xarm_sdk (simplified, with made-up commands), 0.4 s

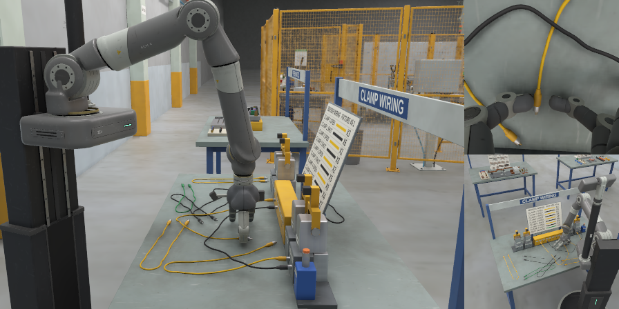R 487 216 859, 0 0 -100, -40 92 0, 21, tips 0 -23 158, 30 125 157, 0 21 160, -30 125 157. Base. Camera 933 -948 1409, -37 90 -22, 92 38 0
arm.set_servo_cartesian([487.0, 216.2, 859.1, 179.9, -0.1, -156.7])
arm.set_gripper_position(117)
arm.move_thumb(0.0, -23.4, 157.8)
arm.move_index(30.3, 124.6, 157.1)
arm.move_middle(0.0, 20.8, 160.1)
arm.move_ring(-30.3, 124.7, 157.0)
base.move(0.0, 0.0, 0.0)

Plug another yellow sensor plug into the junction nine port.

arm.set_servo_cartesian([496.1, 213.5, 879.8, 180.0, -0.1, -156.5])
arm.set_gripper_position(120)
arm.move_thumb(0.0, -23.6, 158.3)
arm.move_index(30.3, 125.7, 156.1)
arm.move_middle(0.0, 20.9, 159.9)
arm.move_ring(-30.3, 125.0, 156.9)
base.move(0.1, 0.0, 0.0)
